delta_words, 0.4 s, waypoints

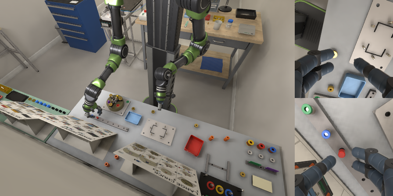R -418 898 497, 1 100 0, 77 -1 63, 24, tips 0 -21 146, 12 20 146, -12 20 147. L 53 795 500, 1 100 1, -18 1 -98, 30, tips 0 24 145, 12 -23 146, -12 -22 147. Base. Camera 1808, -4 81 58, 100 4 0

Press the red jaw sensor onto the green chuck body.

R left 4 down 11 near 5 tipaway 0 open 1t500500500i500500500m500500500 L right 1 up 1 away 1 open 1t500500500i500500500m500500500 B500499500
